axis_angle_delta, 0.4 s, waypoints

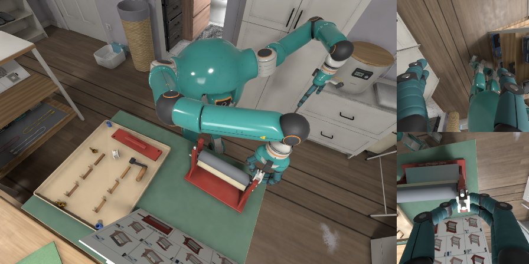R 553 -10 224, 3 0 -100, 74 67 2, 18, tips 0 -17 144, 12 18 146, -12 18 146. L 240 420 182, 0 0 -100, 42 -91 0, 126, tips 0 75 145, 12 -74 147, -12 -74 147. Base. Camera 725 -290 782, -55 19 -81, 27 96 5

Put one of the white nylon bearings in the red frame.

right position: 0.0 0.0 -0.8; rotation: -0.01 0.04 1.00 0.5; gripper: 0.4; thumb: 0.0 1.2 -0.5; index: 0.0 -1.0 -0.3; middle: 0.0 -1.1 -0.4
left position: 0.0 0.0 0.0
base: 0.0 0.0 0.0
